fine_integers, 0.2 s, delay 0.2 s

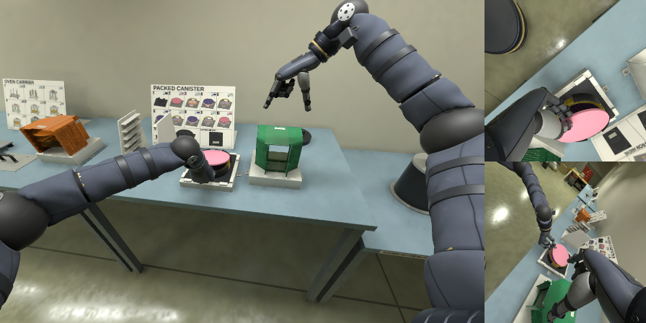R 584 -295 331, 0 0 -100, 45 90 0, 71, tips 15 -12 123, 15 104 124, 6 43 74, -10 40 66, -21 39 59. L 680 -52 100, 85 -40 -35, 32 -15 94, 1, tips 15 -38 124, 24 -54 125, 6 -55 125, -10 -42 56, -22 -42 51. Base. Head -17 38. Camera 133 -26 531, 75 -23 -62, -29 -96 0
58416,-29542,33054,7178,30546,54,7098,1472,-1222,12298,1518,10422,12420,610,4329,7407,-964,3999,6613,-2104,3873,5945,67967,-5193,9954,16931,10778,7388,98,1474,-3844,12410,2365,-5429,12541,621,-5455,12496,-1036,-4221,5621,-2186,-4151,5118,0,0,0,-2984,6639

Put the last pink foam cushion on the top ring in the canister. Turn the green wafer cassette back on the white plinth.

58399,-29518,33071,7179,30545,55,7145,1489,-1311,12297,1516,10586,12398,612,4351,7364,-969,4014,6566,-2079,3863,5935,67970,-5045,8479,17640,11232,7024,0,1470,-4006,12357,2312,-5393,12487,618,-5401,12434,-1057,-4242,5602,-2115,-4072,5196,6,-1,-3,-2982,6640
